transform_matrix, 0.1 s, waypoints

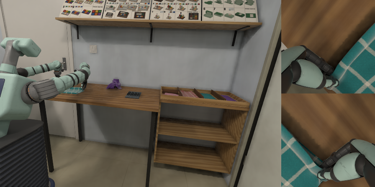R 675 -134 825, -67 -1 -74, 74 1 -67, 0, tips 13 33 106, 19 43 106, 3 41 106. L 669 118 825, -67 1 -74, -74 1 67, 0, tips 12 -32 106, 18 -43 106, 4 -45 106. Base. Camera -497 -849 1158, 95 13 -27, 15 -99 6
right matrix: -0.017 0.743 -0.669 0.675 1.000 0.012 -0.012 -0.134 -0.001 -0.669 -0.743 0.825; gripper: 0.000; thumb: 0.013 0.033 0.106; index: 0.019 0.043 0.106; middle: 0.003 0.041 0.106
left matrix: -0.020 -0.744 -0.668 0.669 -1.000 0.015 0.014 0.118 0.000 0.668 -0.744 0.825; gripper: 0.000; thumb: 0.012 -0.032 0.106; index: 0.018 -0.043 0.106; middle: 0.004 -0.045 0.106
base: 0.000 0.000 0.000

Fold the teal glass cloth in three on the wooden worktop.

right matrix: -0.017 0.745 -0.666 0.675 1.000 0.012 -0.012 -0.135 -0.001 -0.666 -0.746 0.825; gripper: 0.001; thumb: 0.014 0.051 0.100; index: 0.016 0.033 0.102; middle: 0.004 0.036 0.103
left matrix: -0.019 -0.754 -0.657 0.669 -1.000 0.013 0.013 0.118 -0.001 0.657 -0.754 0.824; gripper: 0.001; thumb: 0.014 -0.051 0.099; index: 0.017 -0.032 0.101; middle: 0.004 -0.038 0.103
